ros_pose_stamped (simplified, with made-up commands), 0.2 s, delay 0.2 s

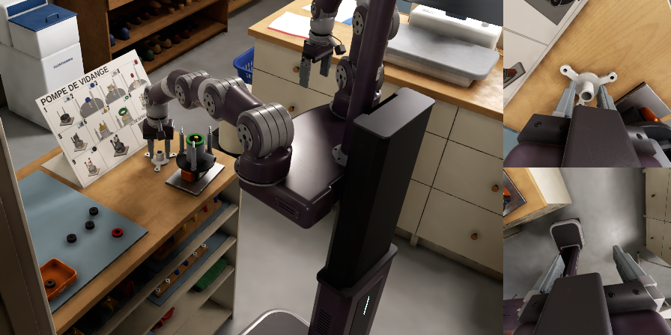R 278 -307 310, 0 0 -100, 0 -100 0, 94. L 592 62 31, -1 0 -100, -70 -71 0, 42. Base. Camera -576 998 1159, 50 -61 -62, -74 -67 6
right_pose: {position: {x: 0.2783, y: -0.3068, z: 0.3100}, orientation: {x: -1.000, y: 0.000, z: 0.001, w: 0.001}}
right_gripper: {position: 0.0940}
left_pose: {position: {x: 0.5921, y: 0.0621, z: 0.0309}, orientation: {x: -0.925, y: 0.381, z: 0.003, w: 0.000}}
left_gripper: {position: 0.0416}
base: {forward: 0.0000, left: 0.0000, turn_left: 0.000}

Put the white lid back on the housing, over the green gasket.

right_pose: {position: {x: 0.2780, y: -0.3066, z: 0.3100}, orientation: {x: -1.000, y: 0.000, z: 0.000, w: 0.000}}
left_pose: {position: {x: 0.5922, y: 0.0611, z: 0.0248}, orientation: {x: -0.925, y: 0.381, z: 0.001, w: 0.001}}
